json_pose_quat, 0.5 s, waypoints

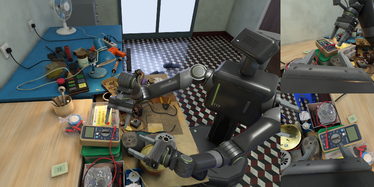R 636 -381 858, 49 8 -87, 51 -83 21, 80. L 659 -241 847, 18 -98 -1, -97 -17 -16, 80. Camera 1006 46 1496, -61 -47 -64, -62 78 1
{"right": {"position": [0.636, -0.381, 0.858], "rotation": [0.037, 0.923, 0.286, 0.254], "gripper": 0.080}, "left": {"position": [0.659, -0.241, 0.847], "rotation": [0.407, 0.509, -0.498, 0.572], "gripper": 0.080}}

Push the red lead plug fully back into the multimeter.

{"right": {"position": [0.636, -0.381, 0.949]}, "left": {"position": [0.659, -0.241, 0.938]}}
